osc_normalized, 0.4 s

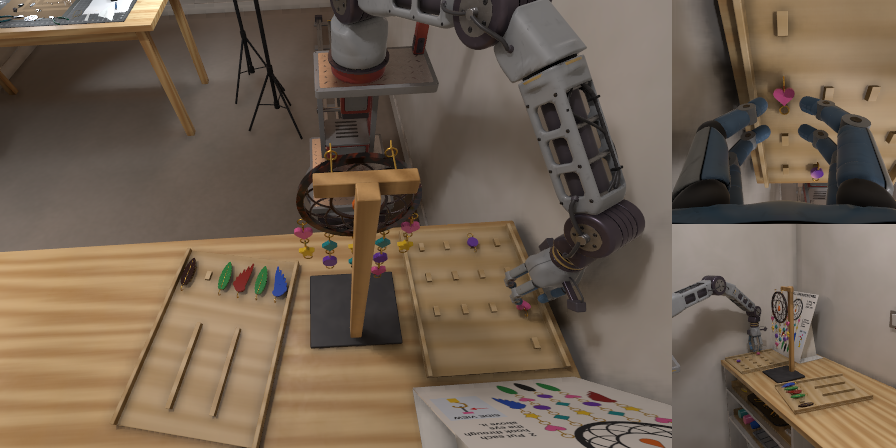R 888 312 861, 0 0 -100, 1 -100 0, 35, tips 18 -25 147, 18 25 146, -18 25 146, -18 -25 146. Base. Camera 1146 -105 1551, -56 1 -83, 6 100 -2

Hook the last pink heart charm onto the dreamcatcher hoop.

[0.010, -0.004, -0.051, 0.000, 0.000, 0.000, 0.45, 0.000, 0.000, 0.000, 0.000, 0.000, 0.000, 0.000, 0.000, 0.000, 0.000, 0.000, 0.000, 0.000, 0.000, 0.000]
